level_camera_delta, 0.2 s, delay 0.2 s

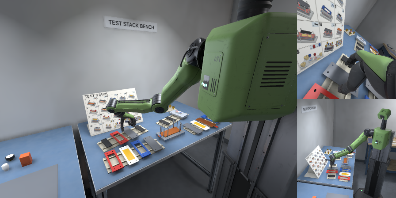R -143 500 841, 2 100 0, 72 -1 69, 68, tips 15 5 124, 24 89 125, 6 88 125, -10 40 66. Base. Camera 559, 0 32 95, 100 -1 0

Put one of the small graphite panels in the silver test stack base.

R512510503503505500499m500500500r500499501 B500500500
